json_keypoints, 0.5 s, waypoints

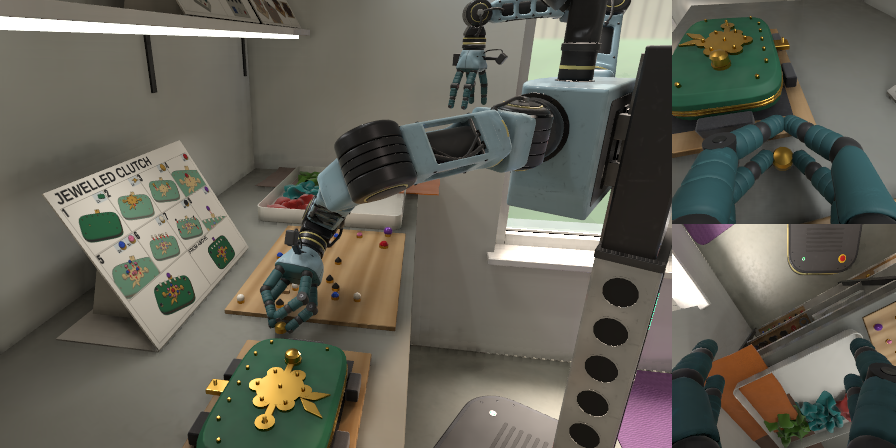R 365 -248 327, 0 0 -100, 0 100 0, 112, tips 19 -66 131, 19 66 131, -19 66 131, -19 -66 131. L 329 532 43, -24 81 -53, 96 28 0, 0, tips 19 6 130, 19 -6 130, -19 -17 131, -19 15 131. Base. Camera -167 1001 476, 58 -73 -36, -78 -62 0
{"right": {"points": [365.2, -248.0, 447.0, 365.0, -313.7, 327.0, 364.9, -182.0, 327.1], "thumb": [18.6, -65.8, 131.2], "index": [18.6, 65.7, 131.2], "middle": [-18.6, 65.7, 131.2], "ring": [-18.6, -65.7, 131.2]}, "left": {"points": [358.1, 434.0, 106.0, 338.8, 534.5, 42.6, 319.6, 528.8, 42.6], "thumb": [18.6, 5.6, 130.3], "index": [18.6, -6.4, 130.4], "middle": [-18.6, -17.3, 131.3], "ring": [-18.6, 15.5, 131.0]}, "base": [0.0, 0.0, 0.000]}

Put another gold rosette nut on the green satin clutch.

{"right": {"points": [365.1, -248.2, 447.1, 364.8, -313.8, 326.9, 364.8, -182.1, 327.2]}, "left": {"points": [354.6, 438.3, 142.0, 335.3, 538.8, 78.6, 316.2, 533.2, 78.6], "thumb": [18.6, 0.9, 128.2], "index": [18.6, 1.2, 127.1], "middle": [-18.6, -6.9, 127.6], "ring": [-18.6, 6.1, 128.0]}, "base": [-0.1, 0.1, 0.000]}
